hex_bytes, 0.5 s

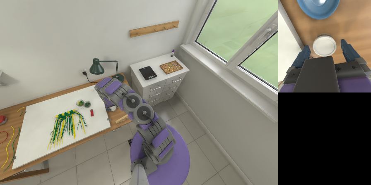R -284 939 417, 1 100 0, 92 0 38, 94. Camera 981, 0 84 55, 100 0 0

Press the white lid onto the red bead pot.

80C7FC6AD800800800000
